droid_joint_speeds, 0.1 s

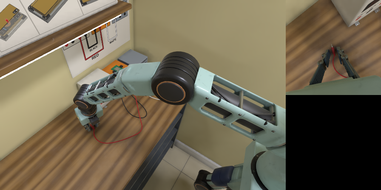R joints -7 67 -3 63 -7 38 38, 722 29 24, 22 -11 -97, -44 -90 0, 29. Torso joints 409. Camera 306 336 761, 30 -60 -74, -89 -46 2

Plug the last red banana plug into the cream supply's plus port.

[-0.01, 0.00, -0.01, 0.02, 0.00, -0.02, 0.01, 0.86, 0.000]
